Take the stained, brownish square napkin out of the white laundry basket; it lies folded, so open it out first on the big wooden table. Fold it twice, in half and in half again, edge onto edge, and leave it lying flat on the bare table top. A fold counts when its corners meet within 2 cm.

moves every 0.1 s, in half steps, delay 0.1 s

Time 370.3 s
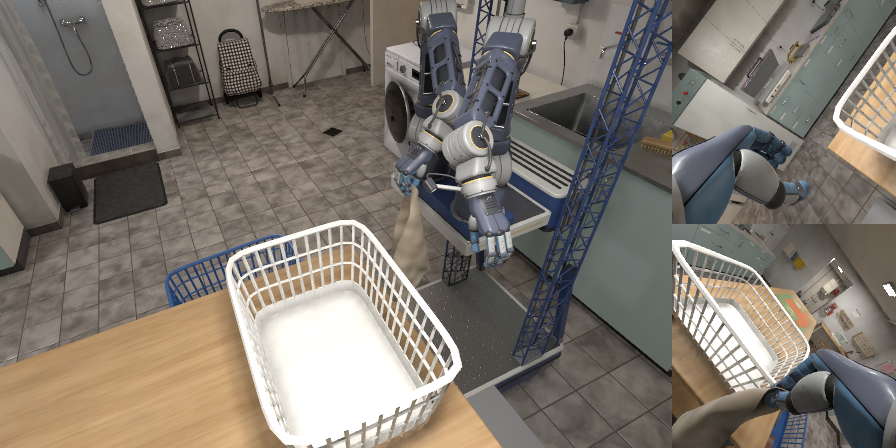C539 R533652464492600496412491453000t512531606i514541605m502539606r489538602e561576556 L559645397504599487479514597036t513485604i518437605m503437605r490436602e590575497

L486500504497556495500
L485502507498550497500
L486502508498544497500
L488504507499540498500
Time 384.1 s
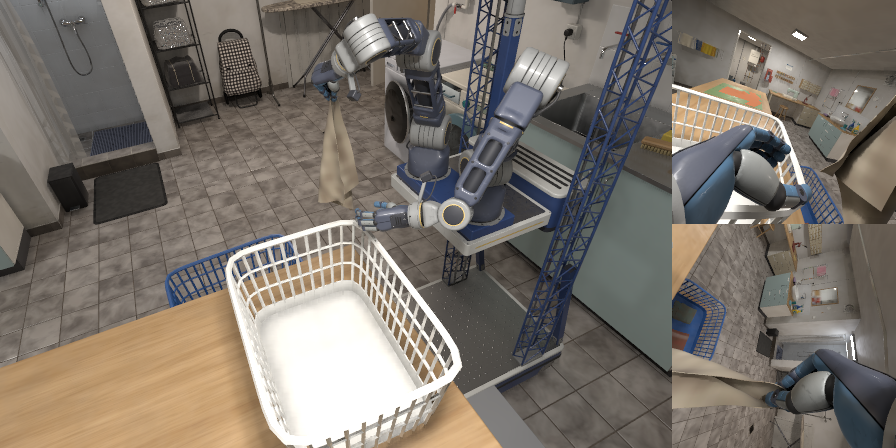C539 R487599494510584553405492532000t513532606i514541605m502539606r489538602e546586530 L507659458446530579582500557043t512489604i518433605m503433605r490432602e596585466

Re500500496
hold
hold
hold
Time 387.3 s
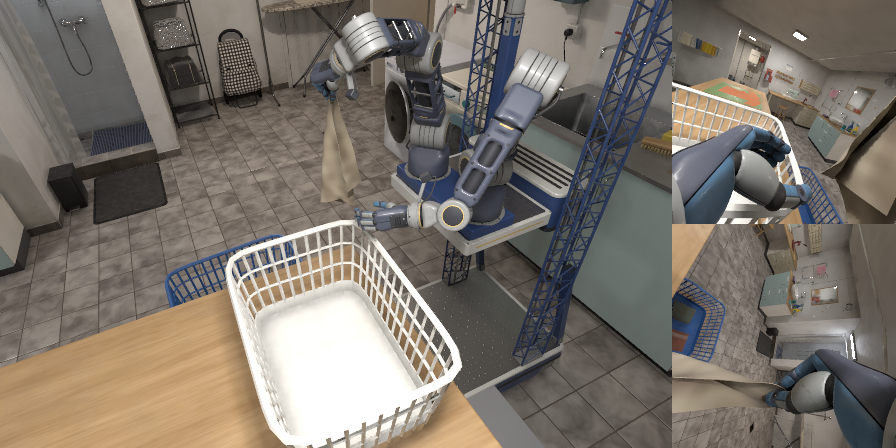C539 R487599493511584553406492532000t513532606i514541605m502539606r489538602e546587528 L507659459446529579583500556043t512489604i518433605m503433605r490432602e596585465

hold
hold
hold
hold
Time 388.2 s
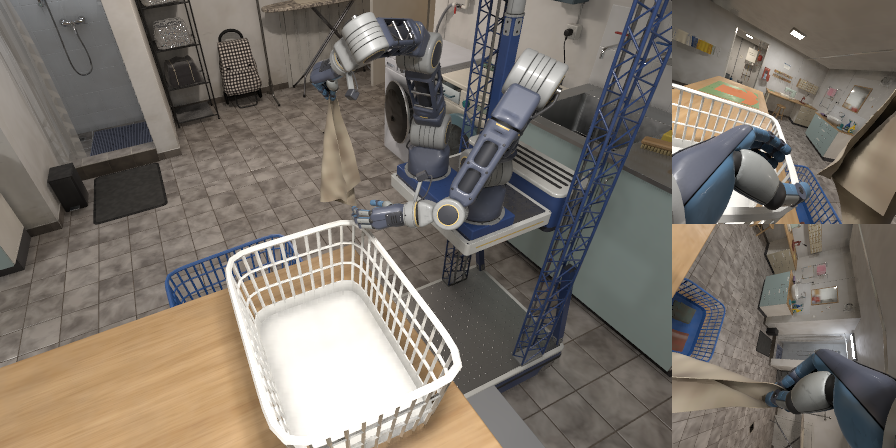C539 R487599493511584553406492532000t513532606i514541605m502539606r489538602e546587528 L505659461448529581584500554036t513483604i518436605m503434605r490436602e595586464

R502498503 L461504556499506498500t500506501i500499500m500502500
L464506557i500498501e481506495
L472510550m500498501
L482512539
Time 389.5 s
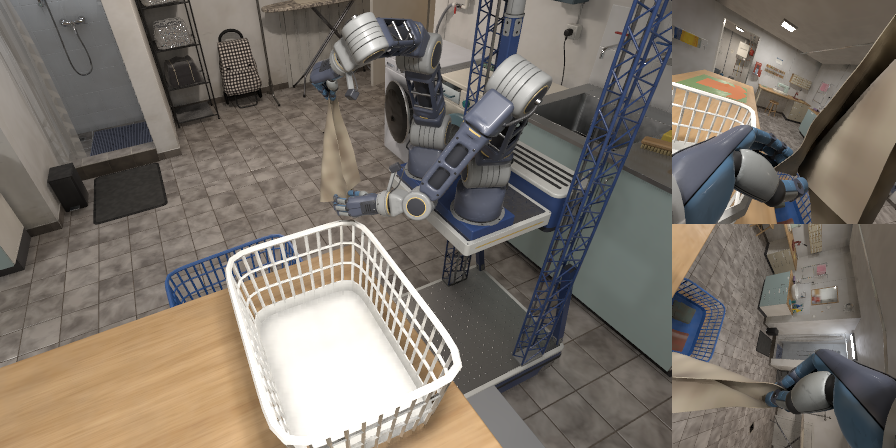C539 R487599493511584553406492532000t513532606i514541605m502539606r489538602e546587528 L493663479452529583586499550026t513480604i518442606m504441605r490441602e586587462

Lt500497500i500506500m500505500r500506500
Lt500497500i500506500m500505500r500506500
Lt500497500i500506499m500505500r500506500
Lt500497500i500506499m500505500r500506500
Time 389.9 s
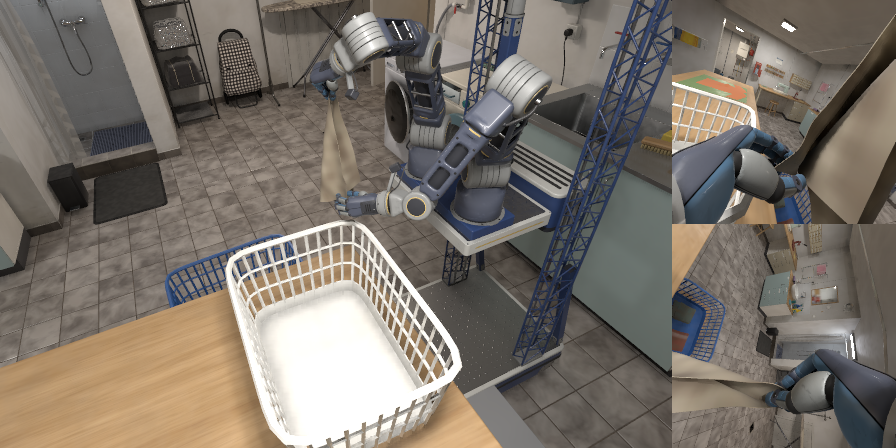C539 R487599493511584553406492532000t513532606i514541605m502539606r489538602e546587528 L493663479452529583586499550016t513477604i518448606m504447605r490448602e586587462

Lt500496500i500506500m500505500r500506500
Lm500505500r500506500
Lt499496500i500505500m500505500
Lt499496500i500506499m500505500r500506499
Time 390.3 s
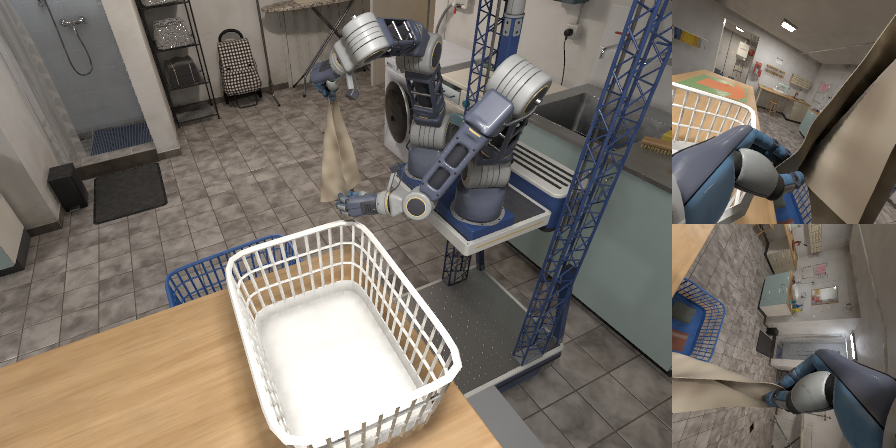C539 R487599493511584553406492532000t513532606i514541605m502539606r489538602e546587528 L493663479452529583586499550006t513473604i518455606m504453605r490455603e586587462

Lt500496500i500506498m500505499r500506499
Lt500495500m500505499
Lt500494500m500505500r500502500
Lt500494500
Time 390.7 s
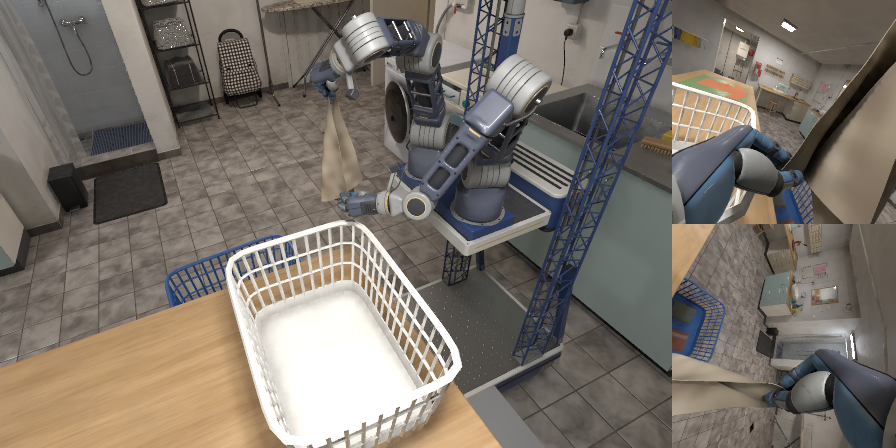C539 R487599493511584553406492532000t513532606i514541605m502539606r489538602e546587528 L493663479452529583586499550000t512471605i518459605m503457605r489461602e586587462

Lt501491497i499503499m500502498
Lt501485495i499507498m500505497
Lt502481493i498510496m501507496
hold
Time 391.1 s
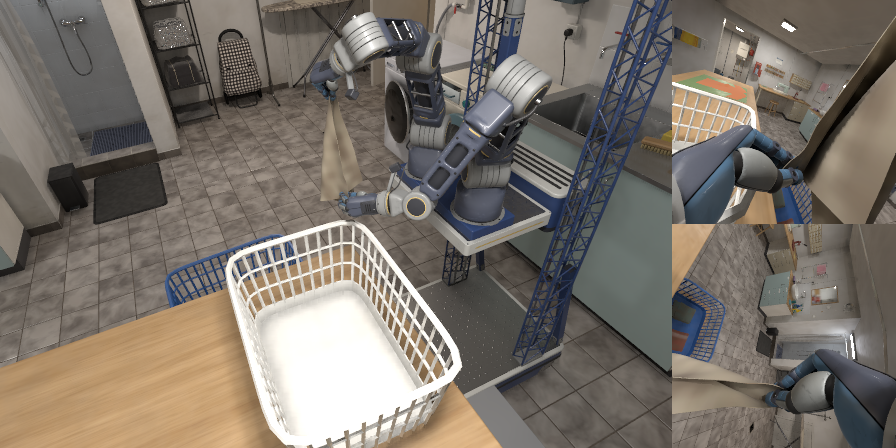C539 R487599493511584553406492532000t513532606i514541605m502539606r489538602e546587528 L493663479452529583586499550000t512470606i518458605m503458606r489462602e586587462

Li499509496
hold
hold
hold
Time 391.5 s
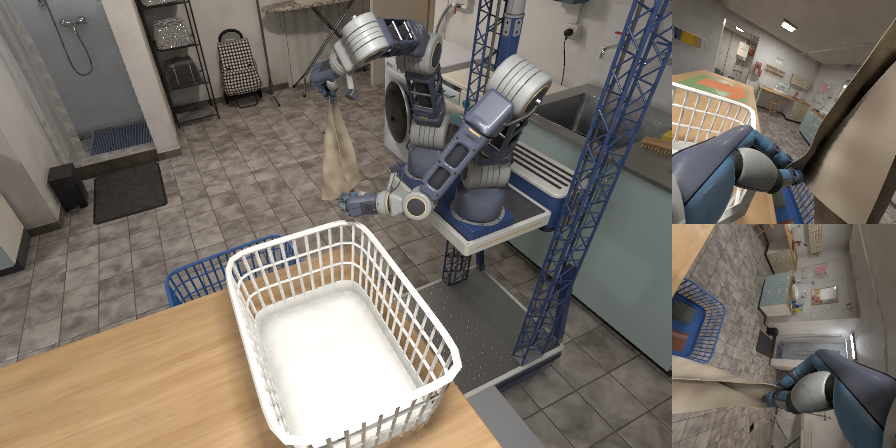C539 R487599493511584553406492532000t513532606i514541605m502539606r489538602e546587528 L493663479452529583586499550000t512470605i517461604m504459606r489462602e586587462

hold
hold
hold
hold
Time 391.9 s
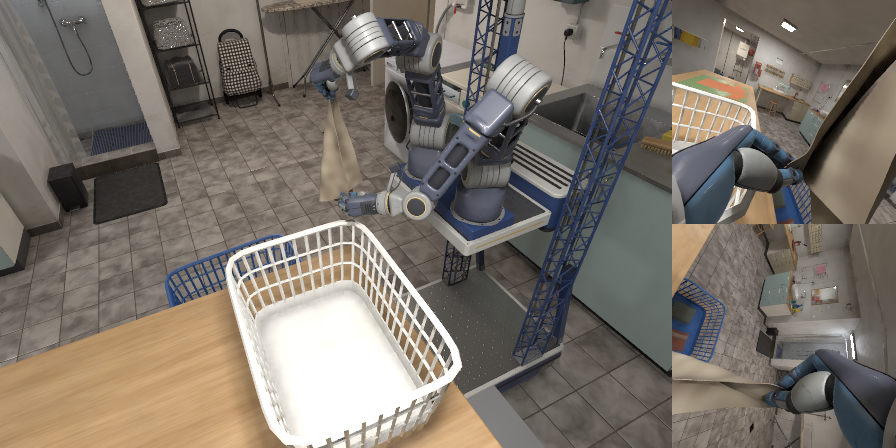C539 R487599493511584553406492532000t513532606i514541605m502539606r489538602e546587528 L493663479452529583586499550000t512470605i517460605m504459606r489462602e586587462

hold
hold
hold
R517498508497492502500 L520488495492502498500
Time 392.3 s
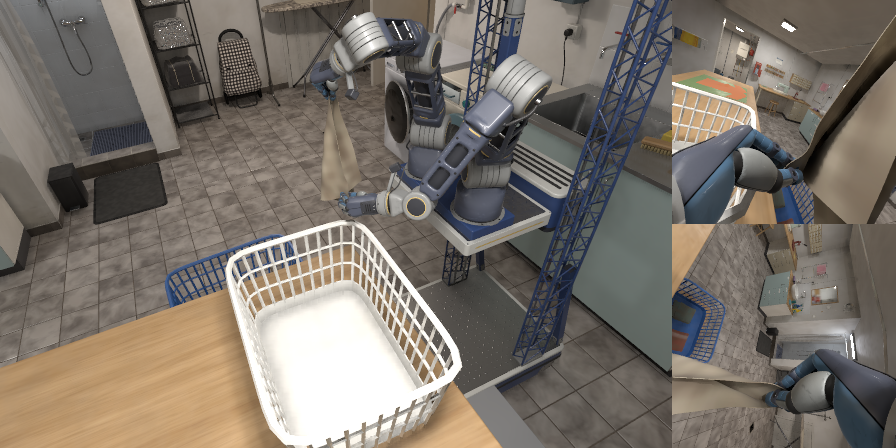C539 R487599493511584553406492532000t513532606i514541605m502539606r489538602e546587528 L493663479452529583586499550000t512470605i517460605m504459606r489462602e586587462

R535498516495484503500 L543476486484502496500
R552496524490476503500 L569462475476504491500
R559498528488472503500 L583456464469506488500
R559496528486470504500 L586454457466504486500
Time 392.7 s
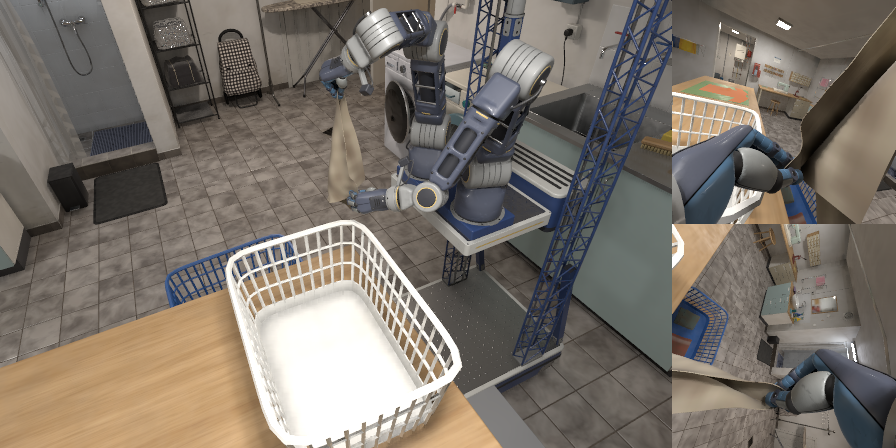C539 R493599496504586551403491522000t513532606i514541605m502539606r489538602e552581538 L501659476455540580587502549000t512470605i517460605m504459606r489462602e591581475

R551498523485470502500 L580454451465504484500
R548506513484470500500 L573454447463504485500
R545514505486472499500 L570454441463504485500
R545520496486476499500 L567456441466502486500
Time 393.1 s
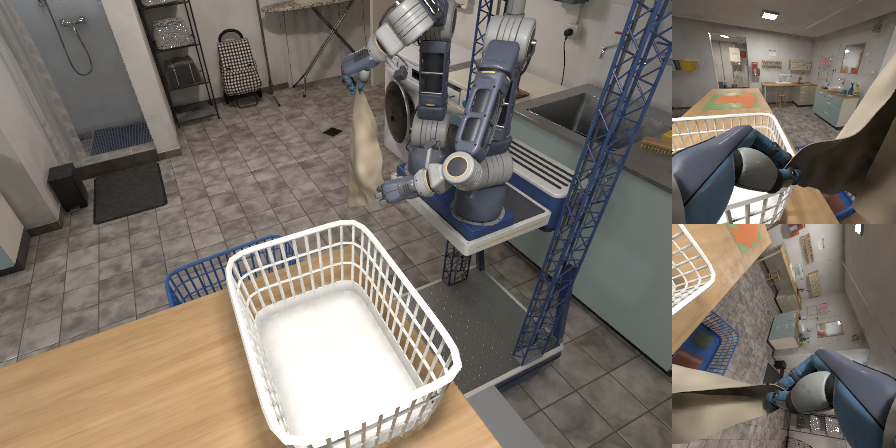C539 R503599500492591540400491501000t513531606i514541605m502539606r489538602e562575557 L518650465462564567589505546000t512470605i517460605m504459606r489462602e590575500

R544526487483476499500 L565458437466502486500
R541534480482476497500 L561462435464502487500
R540542473482476497500 L561470430463502485500
R538550466482478497500 L558482425465502484500
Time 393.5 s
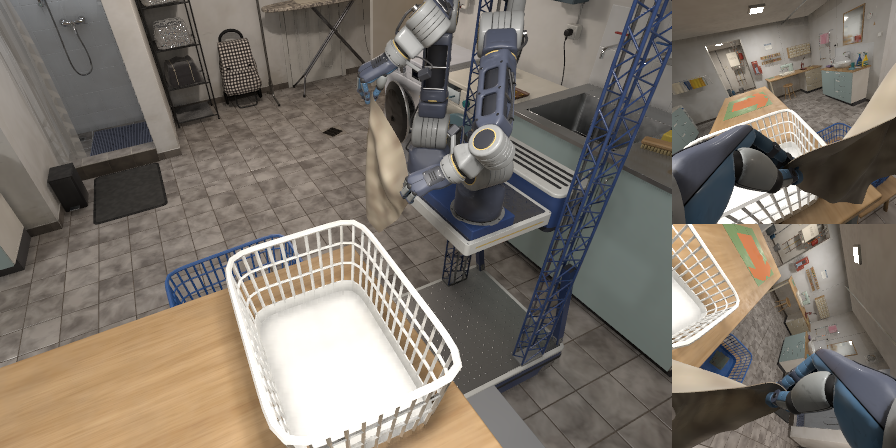C539 R512606497487595528402491484000t512531606i514541605m502539606r489538602e566574568 L532642450471583548590507543000t512470605i517460605m504459606r489462602e588574508

R534556460482478494500 L555492420466502486500
R535568453482478494500 L552502420465502488500
R536578448482478494500 L550508421467502487500
R536584443485480495500 L546514425469502488500
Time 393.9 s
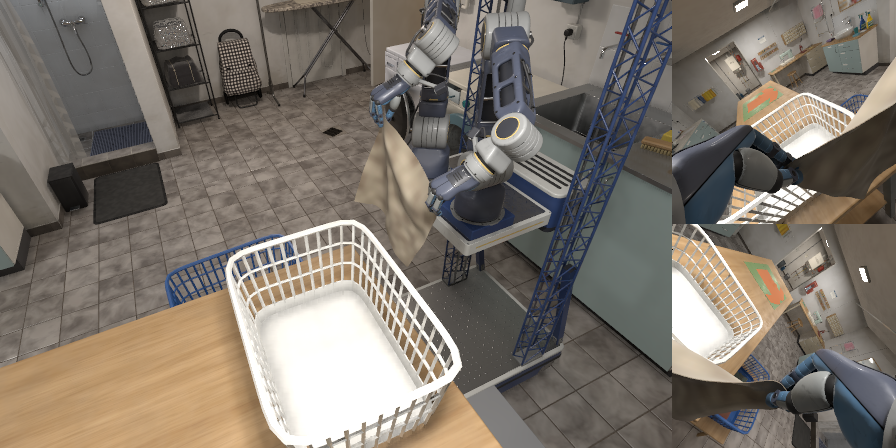C539 R518616489486598515405491471000t512531606i514541605m502539606r489538602e567574572 L542640435480594528591508540000t512470605i517460605m504459606r489462602e591574504

R533584443485482495500 L540518431473502491500
R531580446488486496500 L533522443477502493500
R526572454491488496500 L528522450482502494500
R522558463492490495500 L523518460485502495500
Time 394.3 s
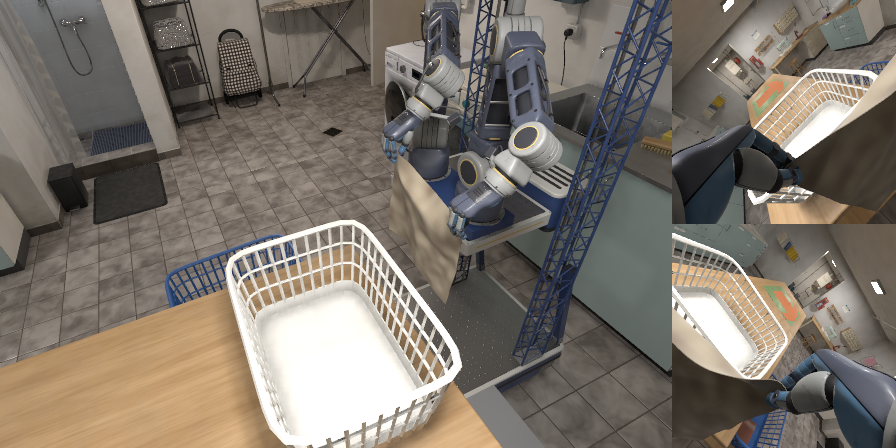C539 R525634476489599502409491459000t512531606i514541605m502539606r489538602e566574566 L552644418488599508593509537000t512470605i517460605m504459606r489462602e594575497

R517544471493494497500 L517514471488502496500
R513532478495496499500 L512510481e514502485
R508520486 L509508488495500499500e513502487
R504508495499498498500
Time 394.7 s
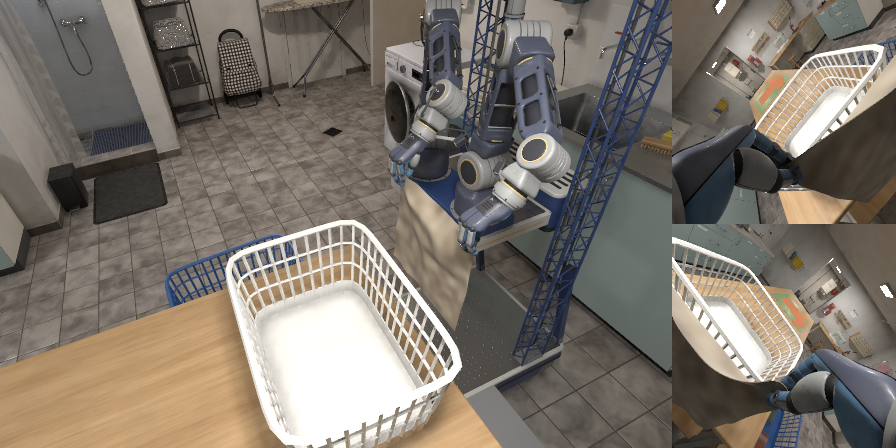C539 R530647467491600496412491453000t512531606i514541605m502539606r489538602e565575560 L556649410491600498594509534000t512470605i517460605m504459606r489462602e597576491

R503500501
L501498502
hold
hold
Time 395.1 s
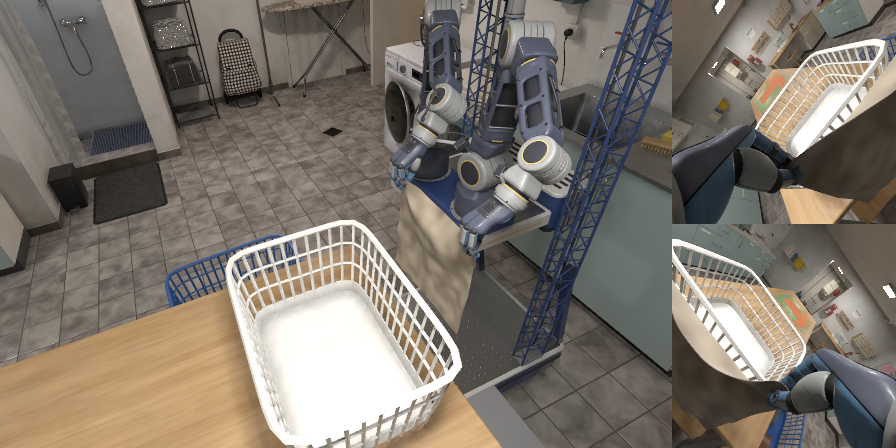C539 R530649467492600496412491453000t512531606i514541605m502539606r489538602e565575559 L557649409492600496593509534000t512470605i517460605m504459606r489462602e598576491

hold
hold
hold
hold
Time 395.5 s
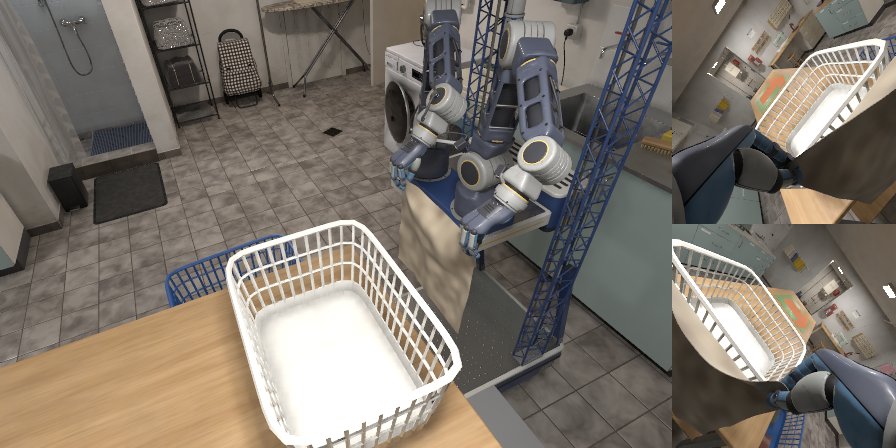C539 R530649467492600496412491453000t512531606i514541605m502539606r489538602e565575559 L557649409492600496593509535000t512470605i517460605m504459606r489462602e598576491

hold
hold
hold
hold
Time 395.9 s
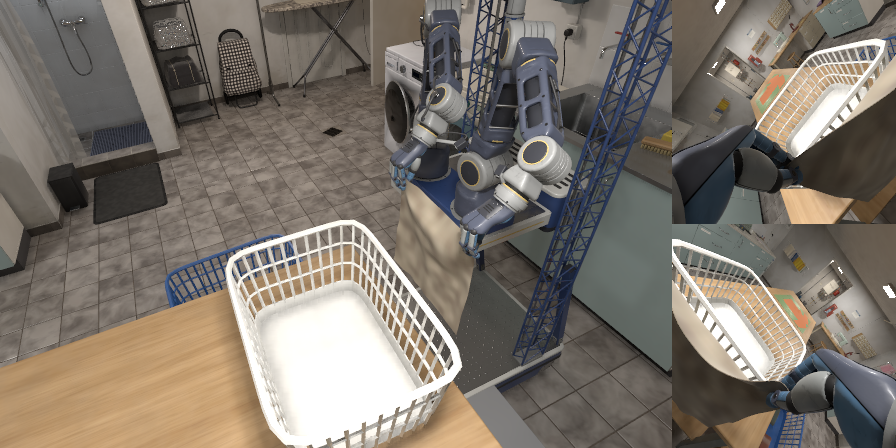C539 R530648467492600496412491453000t512531606i514541605m502539606r489538602e565575559 L557649409492600496593509535000t512470605i517460605m504459606r489462602e598576491

hold
hold
hold
hold
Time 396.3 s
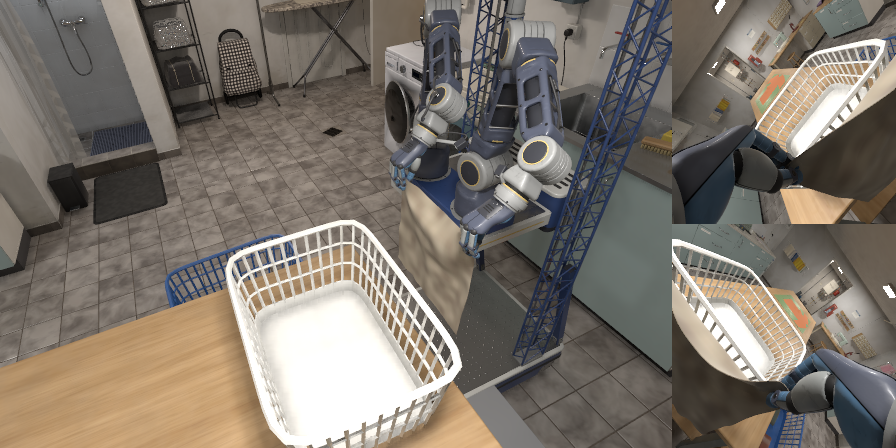C539 R530648467492600496412491453000t512531606i514541605m502539606r489538602e565575559 L557649409492600496593509535000t512470605i517460605m504459606r489462602e598576491

hold
hold
hold
hold
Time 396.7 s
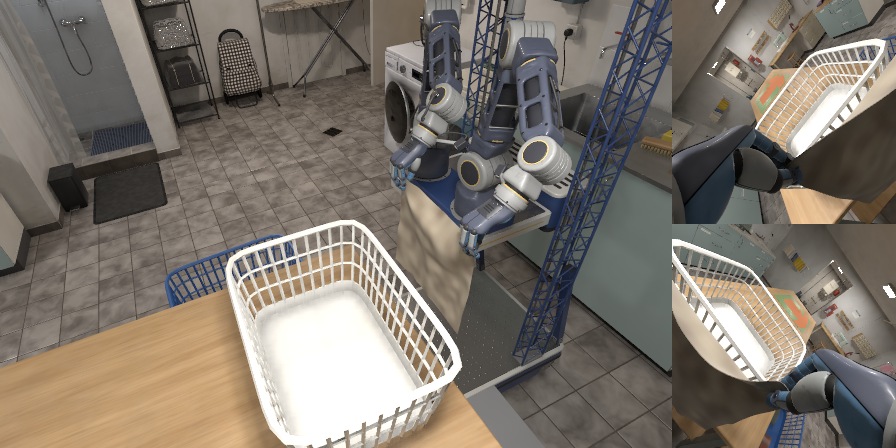C539 R530648467492600496412491453000t512531606i514541605m502539606r489538602e565575559 L557649409492600496593509535000t512470605i517460605m504459606r489462602e598576491

hold
hold
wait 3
R501500502
R501506502e500508500 L501506502e500508500
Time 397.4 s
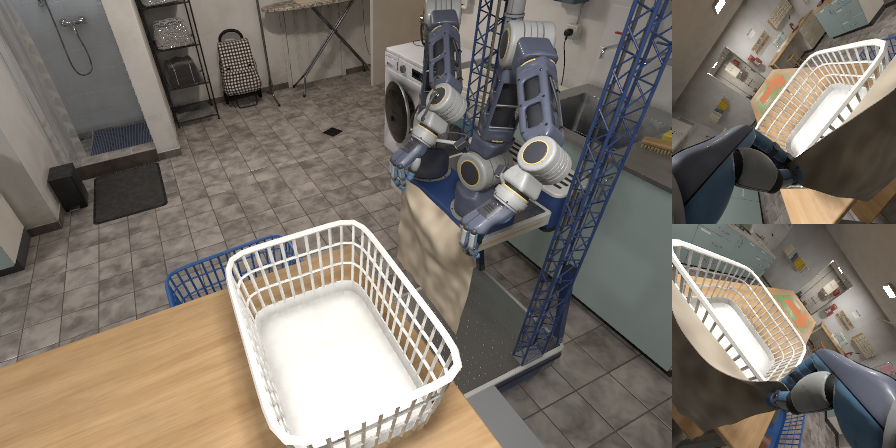C539 R530648467492600496412491453000t512531606i514541605m502539606r489538602e565575559 L557649409492600496593509535000t512470605i517460605m504459606r489462602e598576491

R502518503e501520502 L501518502e500520500
R504530502e501534502 L502530503e500534500
R503540501e500540500 L504540502e500540500
R501550502e500542496 L503550501e501544495
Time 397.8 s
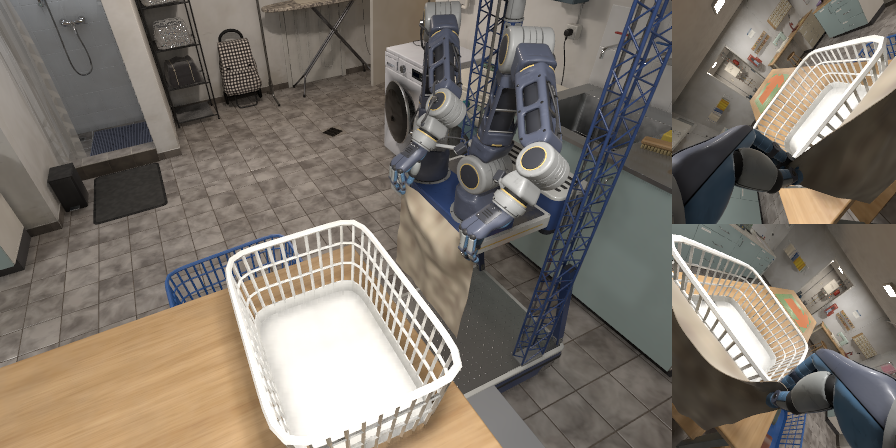C539 R530653467492600496412491453000t512531606i514541605m502539606r489538602e565579559 L557653409492600496593509534000t512470605i517460605m504459606r489462602e598580491

R501550502e501542497 L501548502e501542495
R503542501e500542500 L501542502e499542498
R501538502e498542501 L501538502e498542501
R501540502e498542501 L501538502e500542500
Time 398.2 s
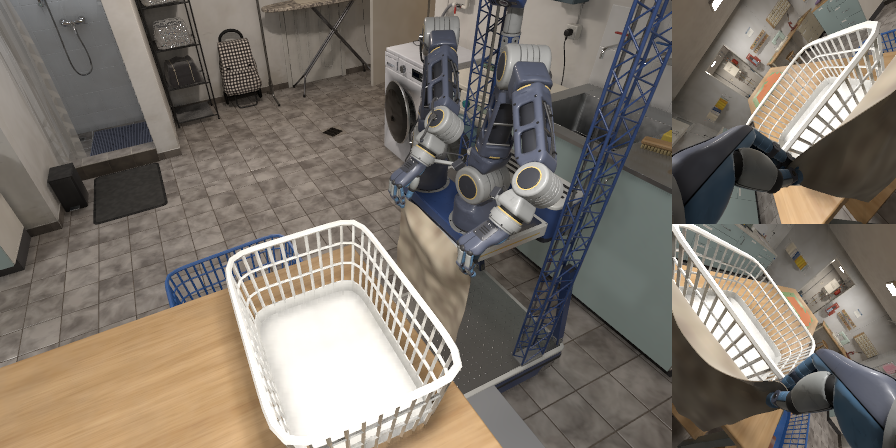C539 R530662467492600496412491453000t512531606i514541605m502539606r489538602e565588558 L557663409492600497593509534000t512470605i517460605m504459606r489462602e598589490

R502540503e500542500 L504540502e500542500
R504540502e501542502 L504540502e500542500
R503540501e500542500 L501540502e500542500
R501540502e500542500 L501538502e500542500
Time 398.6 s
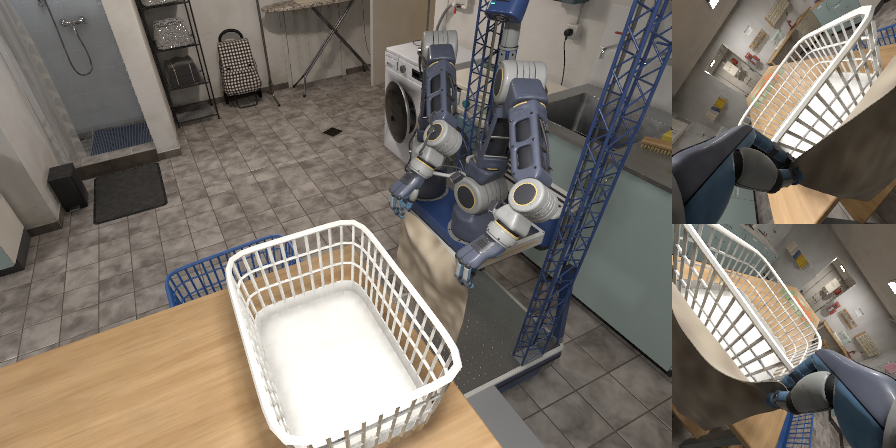C539 R530671467492600496412491453000t512531606i514541605m502539606r489538602e565597558 L557672409492600496593509535000t512470605i517460605m504459606r489462602e598598490

R501538502e501542502 L501538502e500542500
R504540502e501542502 L501538502e500542500
R501540502e500542500 L501538502e500542500
R501540502e500542500 L503540501e500542500
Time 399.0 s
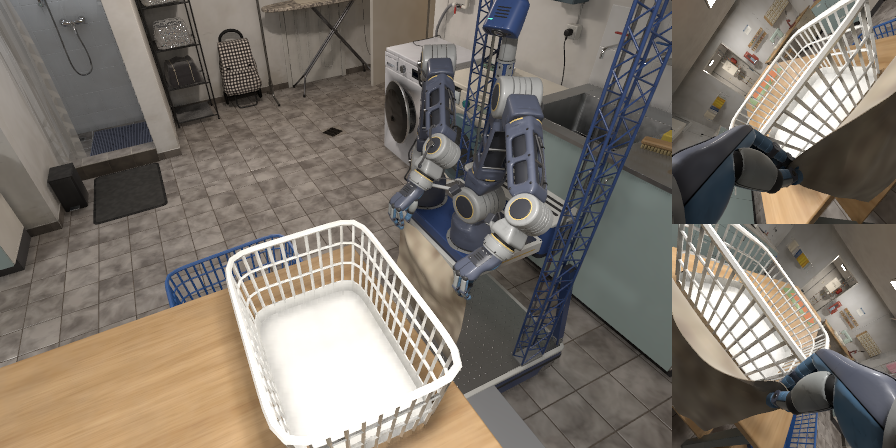C539 R530681467492600496412491453000t512531606i514541605m502539606r489538602e565606558 L557682409492600496593509534000t512470605i517460605m504459606r489462602e598607490

R501538502e500542500 L504540502e500542500
R501534502e500542504 L502534503e498542501
R501522502e501536506 L501522502e498536504
Le498520501
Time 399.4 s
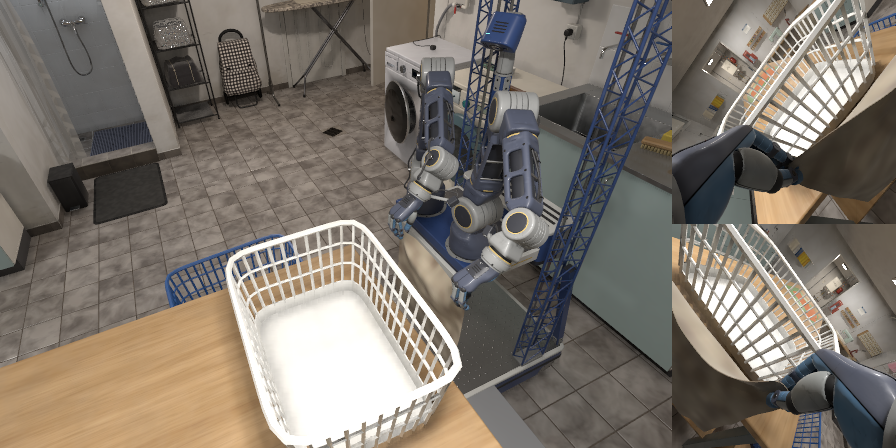C539 R530690467492600496412491453000t512531606i514541605m502539606r489538602e565615558 L557690409492600497593509534000t512470605i517460605m504459606r489462602e598616491

R504500502
L502500503
hold
hold
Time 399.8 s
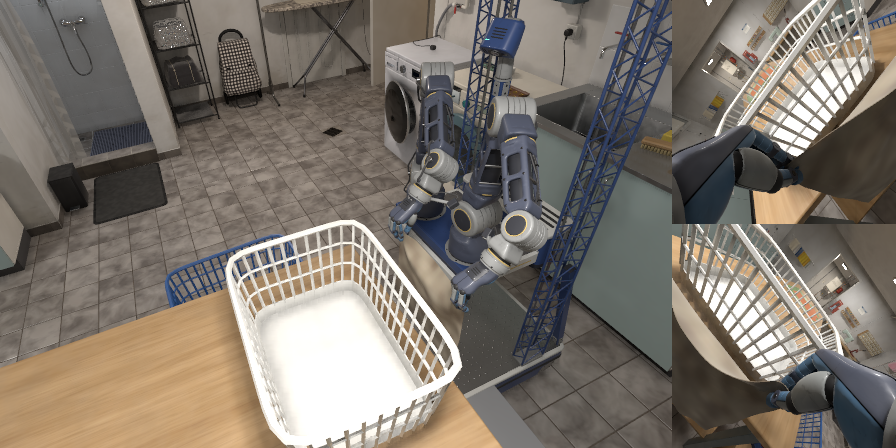C539 R530691467492600496412491453000t512531606i514541605m502539606r489538602e565617559 L557691409492600496593509535000t512470605i517460605m504459606r489462602e598618491

hold
R502526499 L503524498
R500556496 L503554493
R498582492498500501500 L498580489501500502500
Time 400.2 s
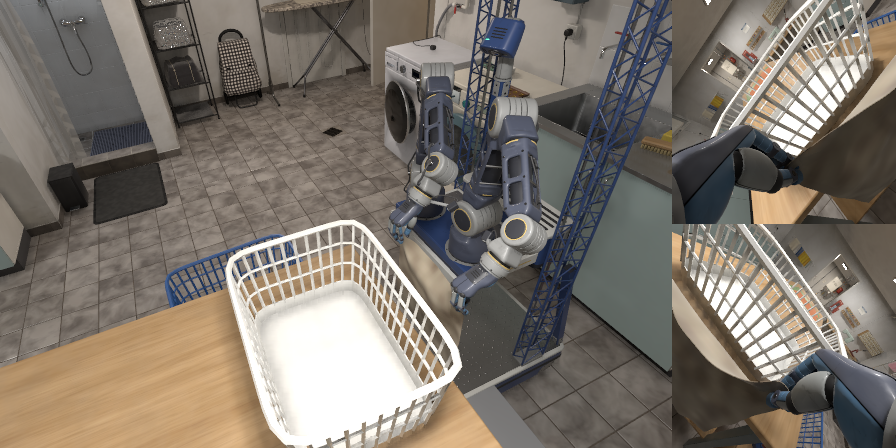C539 R530695466492600496412491453000t512531606i514541605m502539606r489538602e565617558 L557695408492600496593509535000t512470605i517460605m504459606r489462602e598619490

R494596490 L493594488
R487604487499500503500 L485600486499500503500
R476600484498500504500 L476598484
R458590481496500505500 L458590481499500505500
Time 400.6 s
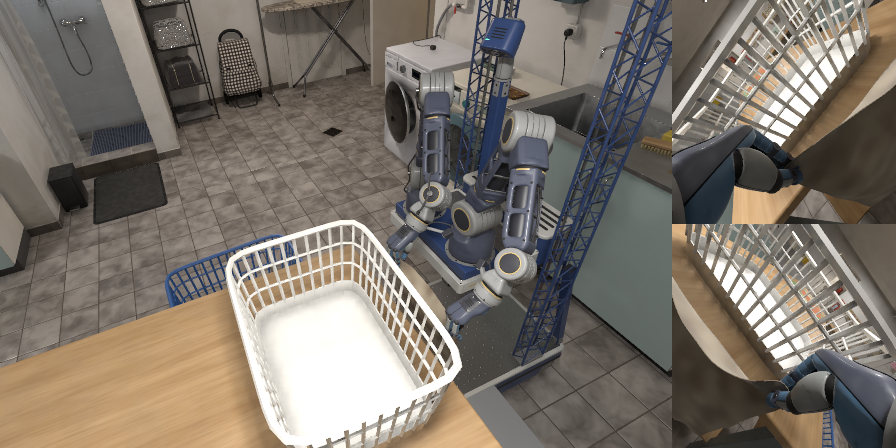C539 R528716463491599495412490453000t512531606i514541605m502539606r489538602e562620545 L554716405490599497593510535000t512470605i517460605m504459606r489462602e604623477

R442576474495500508500 L441576475496500509500
R424550467495500508500 L424548467496500509500
R411524461497500507500 L413522461
R403508460498500504500 L405508459498500504500
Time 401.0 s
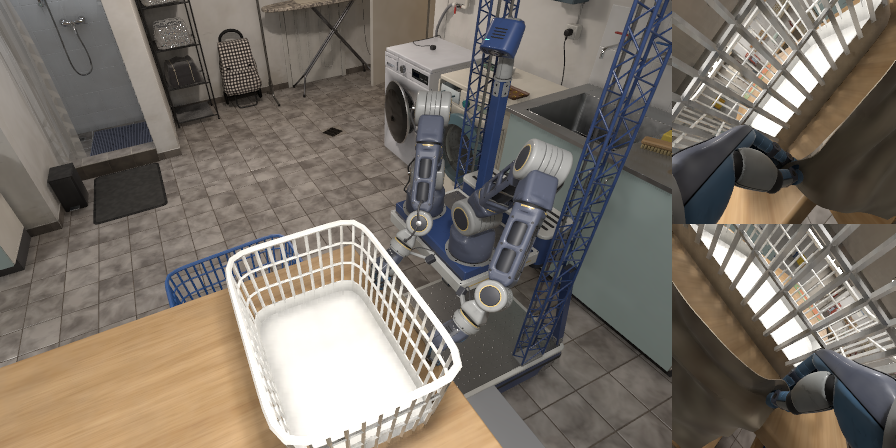C539 R513730457486599493413484453000t512531606i514541605m502539606r489538602e558627529 L540730399485599496593516534000t512470605i517460605m504459606r489462602e608633458

R402502459498500504500 L404502458498498504500
R401498457 L403498456
R401498457 L401498457499500503500
R402498459497500502500 L402500459
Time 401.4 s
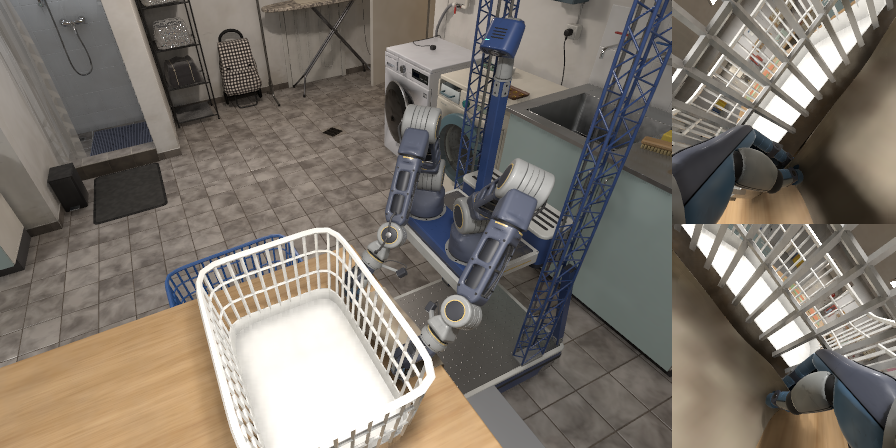C539 R492731447484598492413482453000t512531606i514541605m502539606r489538602e549634521 L519731389484598495592517535000t513470605i517460605m504459606r489462602e596640448

R404498458 L402500459498500504500
R404500458498500504500 L402500459
R404502458 L404502458497500502500
R405502459498500504500 L402502459498500504500
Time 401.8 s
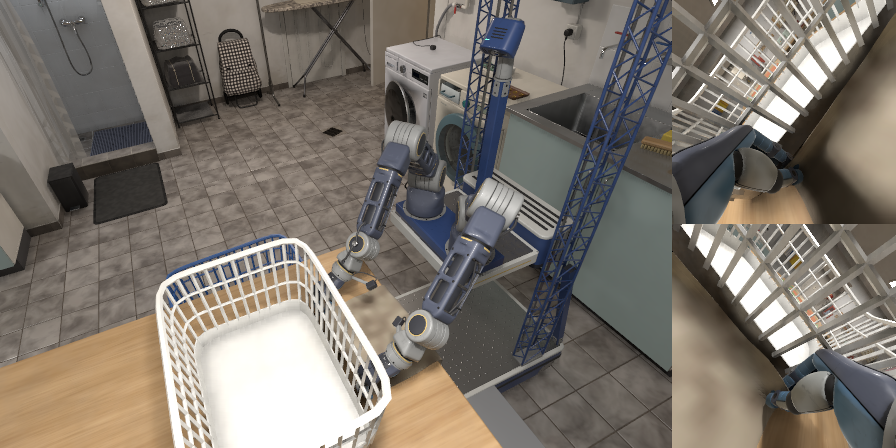C539 R474731439483598491413481454000t512531606i514541605m502539606r489538602e537643514 L501731381482598495592519534000t513470605i517460605m504459606r489462602e579648442

R406504461 L405502459
R421504466 L420504464498500504500
R437504473498500504500 L437502473
R455504480 L455502480
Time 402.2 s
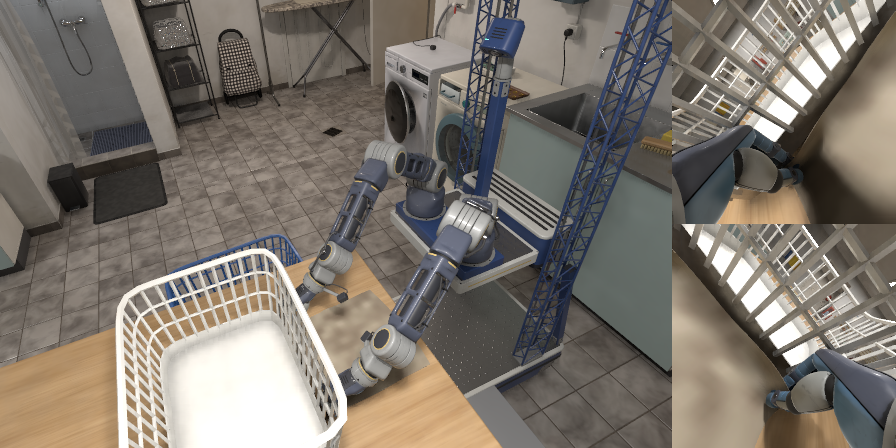C539 R453732430481598490414479454000t512531606i514540605m502540606r489538602e523655511 L479732371479598493592522534000t513470605i517460605m504459606r489462602e562660439

R471504487 L467502487
R485502495 L484500493
hold
R503502501
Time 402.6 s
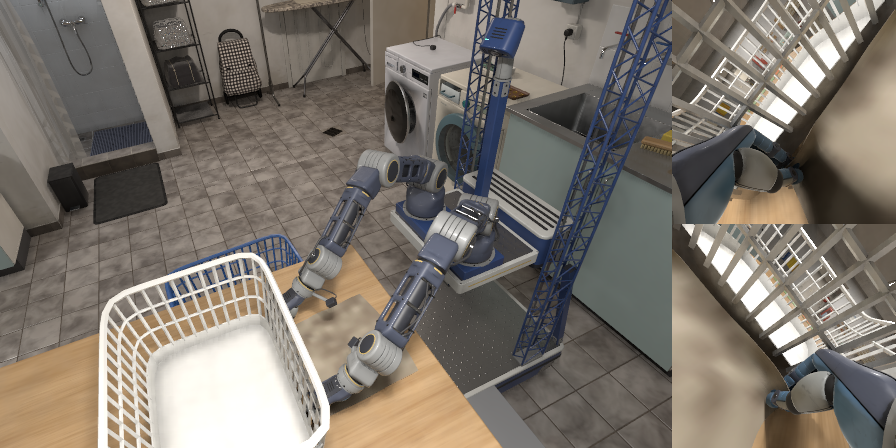C539 R447732427480597489414477454000t512532606i514540605m502540606r489538602e518661509 L473733368479598493592522534000t513470605i517460605m504459606r489462602e555667438

hold
R501498502
L501500502
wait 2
R501498502
hold
R501498502
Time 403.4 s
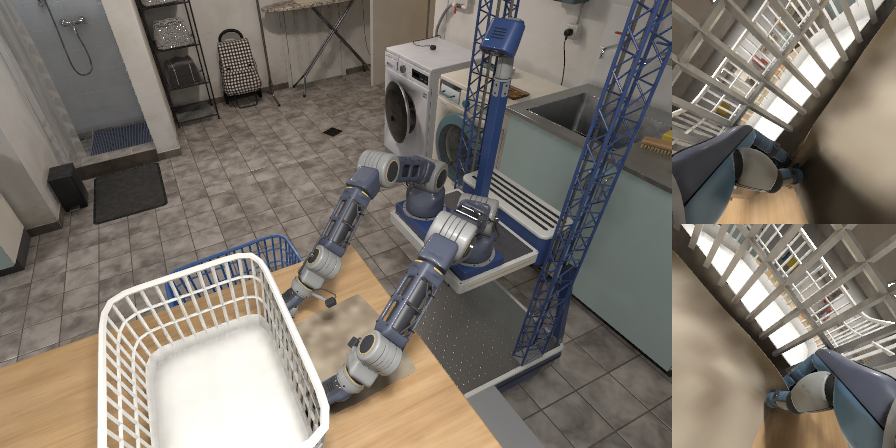C539 R446732427480597489414477454000t512532606i514541605m502540606r489538602e518661510 L473733368479598493592522534000t513470605i517460605m504459606r489462602e555667438

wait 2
Rt502516494i502493497m501498497r499504501 Lt501486495i500505498m499502498r499496501
Rt501499499i503505501m500512501r499514502 Lt500501499i501490502m499489501r499487502
Rt501482499i502525502m501525500r499524501 Lt500517499i500477501m499476500r499475501
Rt500478499i502528501m500526500r500525500 Lt500522500i500476501m500477500r499473500
Rt500480499i501524499m501520499r501515499 Lt500520500i499481499m501481499r501484499
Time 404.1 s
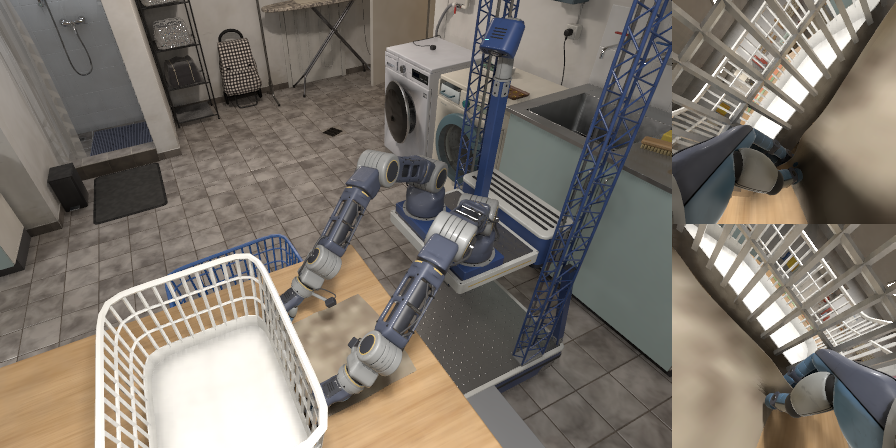C539 R446732427480597489414477454008t512528605i517546607m502550607r488551604e518661510 L473733368479598493592522534009t513472605i518451606m503449606r488450604e555667438

Rm501515497r501510499 Lt500516499i500489498m501485497r501491499
Rt500496500 L503500501t500512499i500495499m501488497r501496499
Rt500499500m501506498 Lt500511499i500497500m500491498
hold
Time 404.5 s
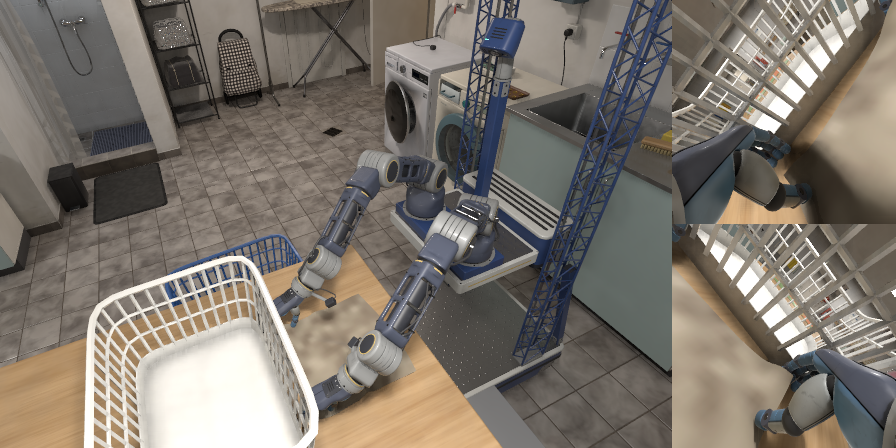C539 R446732427480597489414477454050t512509604i518570606m504573604r489569603e518661509 L473733368479598493591522534047t513490604i518431605m504428604r489432603e555666438

Rm500499501 Lt499507500m499499500
Rm500497501 Lm499501501
Rt500506500i500498500m499499501r500498500 Lt499504500m500502501
Rt501511499i500495499m500498500 Lm500503501
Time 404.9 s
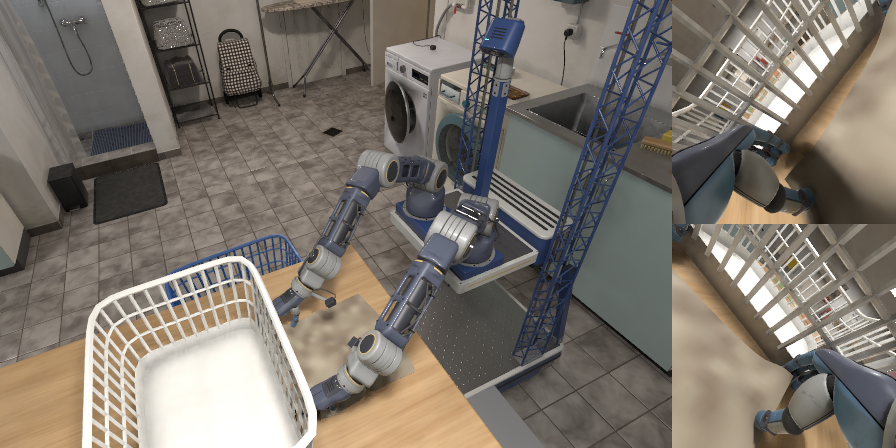C539 R446732427480597489414477454051t512509604i518570606m504574604r489570603e518661509 L473732368479598493591522534054t513494604i518430606m503424604r489430602e555666438

Rt501516498i500492499m500497500r500498500 Lt500502501m500505501
Rt501511498m500496500r500497500
Rt500505499i500496500m500496500r500495500 Lt500501501
Rt499486502i500507501m500499501r500503500
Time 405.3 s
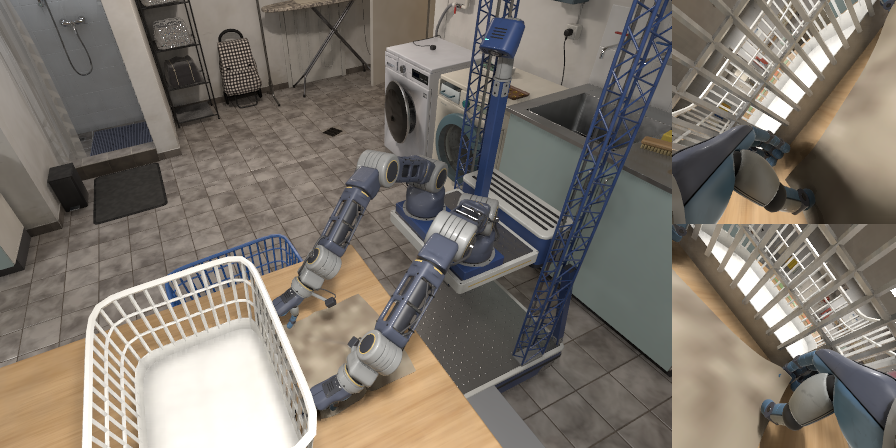C539 R446732427480597489414477454032t513523603i518563605m504571605r489567603e518661510 L473732368479598493591522534052t513494604i518430606m503429605r489430602e555666438

Rt499485502 Lt499501500m500501500
Lt499500500
hold
hold
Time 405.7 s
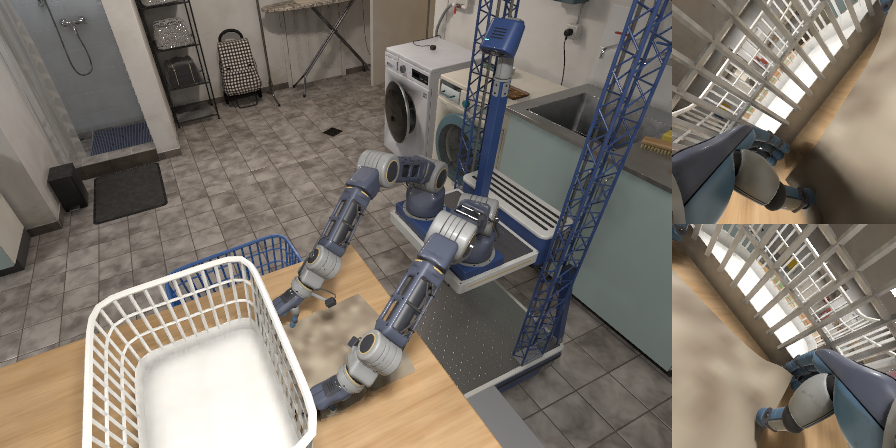C539 R446732427480597489414477454047t512510605i518569606m504570606r489570603e518661509 L473732368479598493591522534051t513493605i518430606m503430605r489430602e555666438

R502486503 L502490503t499499500
R502470508501498497500 L504472502
R506442517502498496500 L511442507499500498500t500499500
R511416526503500493500 L525416518501500495500t501499500
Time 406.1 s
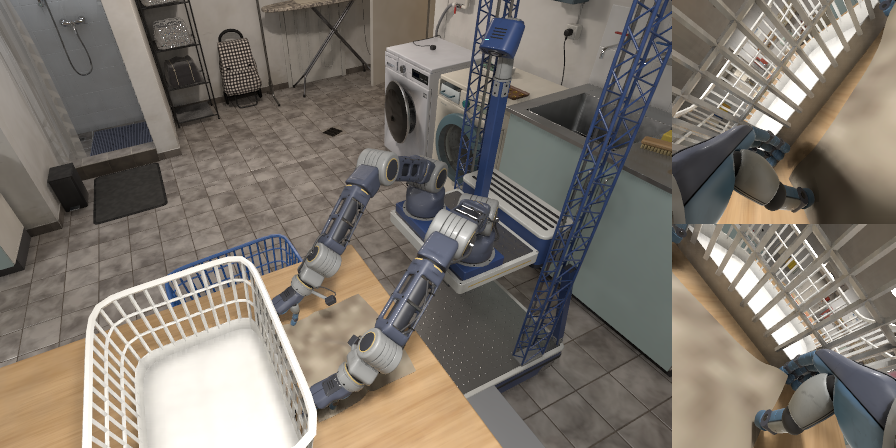C539 R446729428481598490414478454048t512509605i518570606m504570606r489570603e518660511 L473730368479598493592522534050t512493605i518430606m503430605r489430602e555665439

R538420528504500491500 L547418535502500492500t501499500
R569446528505498490500 L570442549503500489500
R594470525505498490500 L581466561504502488500
R605482523506498491500 L582480565504504491500
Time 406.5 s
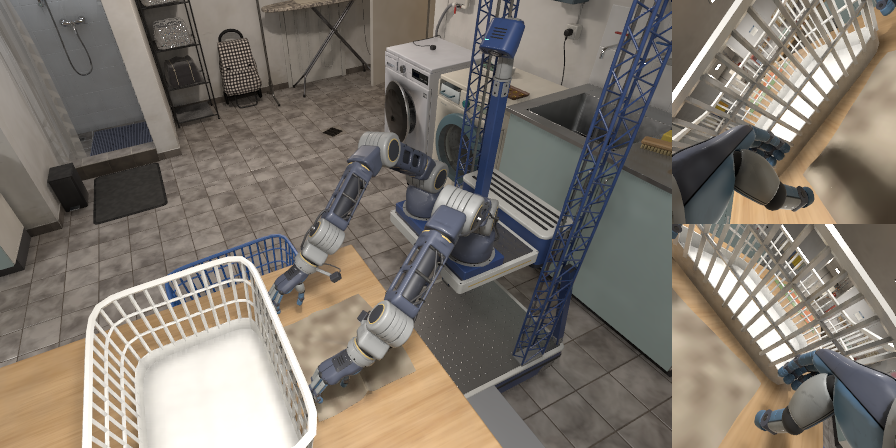C539 R454715433486599492413484452048t512509605i518570606m504570606r489570603e521648519 L483715375485599494593516534049t513492605i518430606m503430605r489430602e561651447

R610492522506498491500 L584490566504502491500
R611496524505498492500e545458524 L586496565504500491500
R609500525505500492500 L587500566504500491500
R605506527505500492500 L589506565504502491500
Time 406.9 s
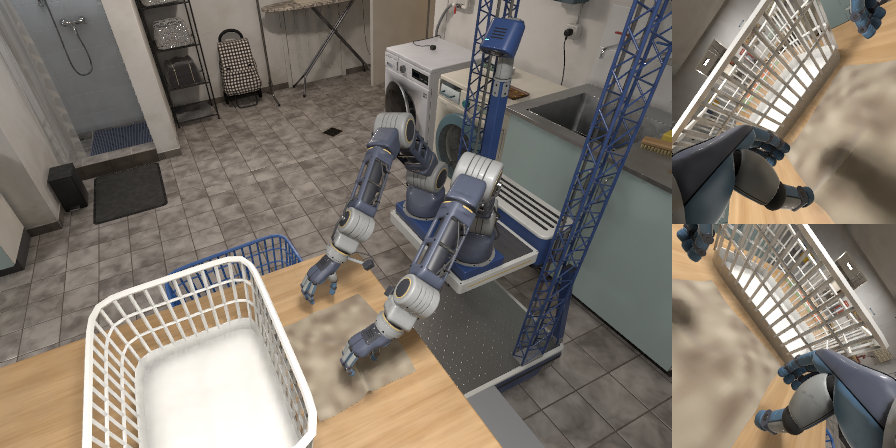C539 R477713438492600496413491451048t512509605i518570606m504570606r489570603e532637524 L500713389492600497594509533049t513492605i518430606m503430605r489430602e572636457

R592508524503500493500 L579508557
R573510521501500495500 L566510547502500496500
R554508516502500496500 L550508535502500496500
R539506511 L536506525502500496500
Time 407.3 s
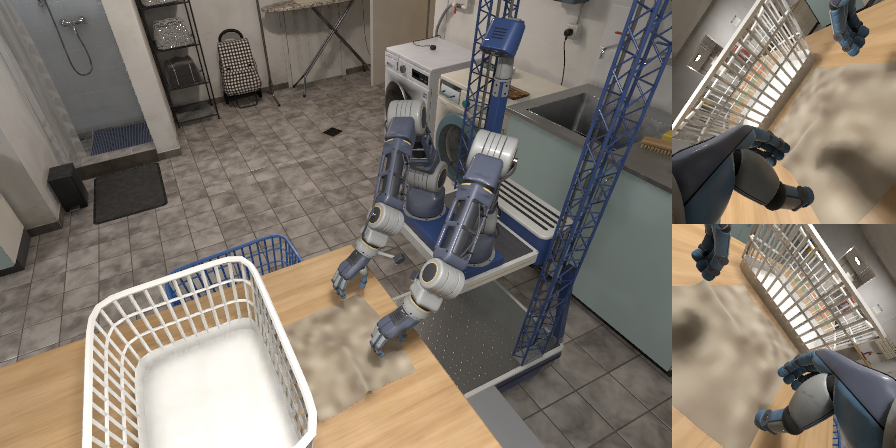C539 R497715443497600498413496451048t512509605i518570606m504570606r489570603e541631528 L517715401496600498594504533049t513492605i518430606m503430605r489430602e582628467

R525504506501500497500 L523504514
hold
hold
hold
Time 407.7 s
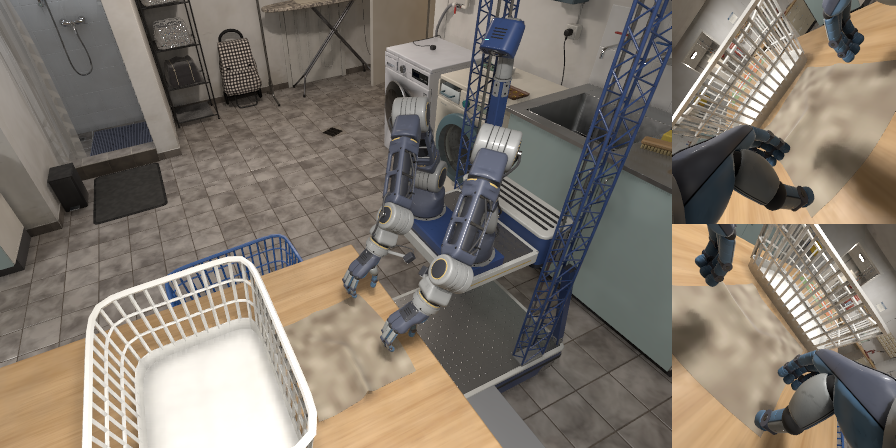C539 R502716444499600499413498451048t512509605i518570606m504570606r489570603e543630529 L522716404498600499594503533049t513492605i518430606m503430605r489430602e584627469

hold
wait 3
R500514500500498500500 L501516506
R499534498500494500500 L501534509499500498500
R501552497500494500500 L501550506
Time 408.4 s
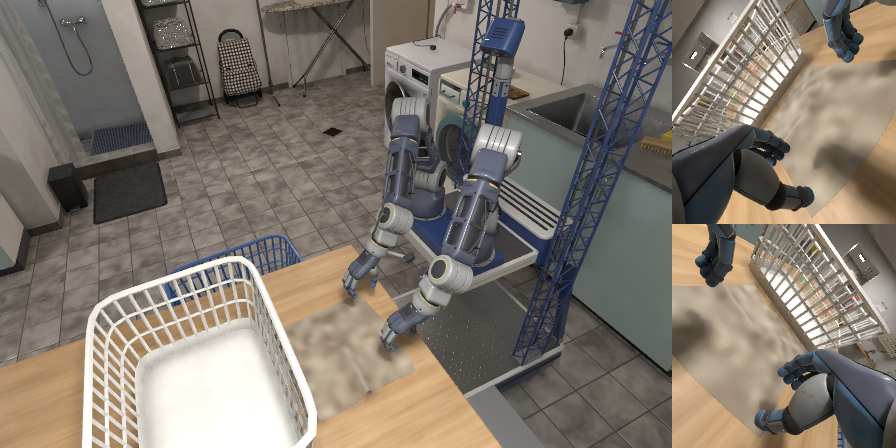C539 R502717444499600499413498450048t512509605i518570606m504570606r489570603e543631528 L522718404498600500594502533049t513492605i518430606m503430605r489430602e584627468

R502560499 L503558505
R502554499500498500500 L502554503
R500538500 L501540502
R501526502 L501526502
